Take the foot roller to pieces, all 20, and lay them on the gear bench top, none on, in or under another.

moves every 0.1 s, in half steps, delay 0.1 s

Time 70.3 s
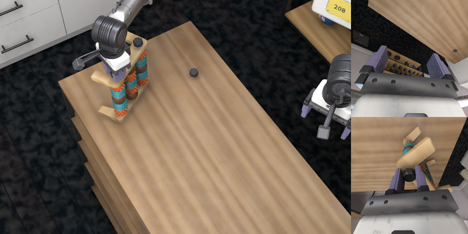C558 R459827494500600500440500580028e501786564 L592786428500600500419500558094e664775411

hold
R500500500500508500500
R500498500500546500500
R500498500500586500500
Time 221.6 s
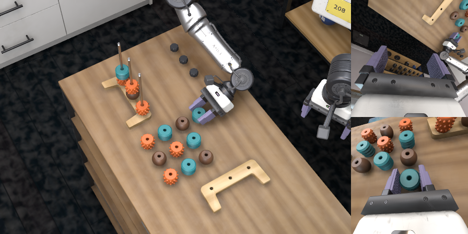C558 R518874488422542453449500586042e508817565 L592786428500600500419500558094e664775411

R500502502500500500515
R500502502500500500511
hold
hold
hold
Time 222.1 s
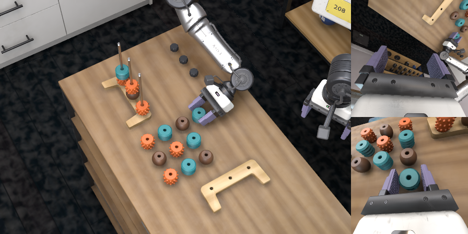C558 R518874488422542453449500586055e508817565 L592786428500600500419500558094e664775411

hold
hold
hold
R508472503
R513446509
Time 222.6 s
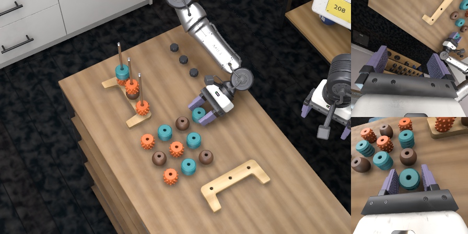C558 R518874488422542453449500586053e508817565 L592786428500600500419500558094e664775411

R509426517
R494424528
R462438541500502500500
R429460552
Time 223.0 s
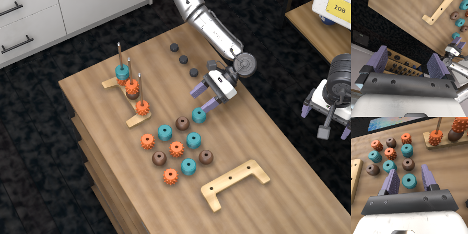C558 R518859492422542453449500586053e505811570 L592786428500600500419500558094e664775411

R411474558
R408476562500502500500
R408476562
R409478558
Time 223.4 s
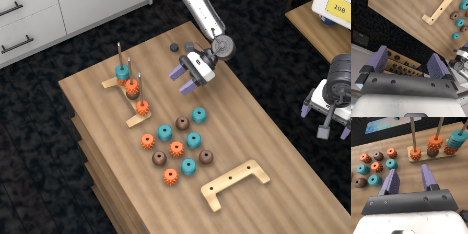C558 R500853505422542455450500587053e505800590 L592786428500600500419500558094e664775411

R409484550
R416490537500502500500
R432500516
R452508500
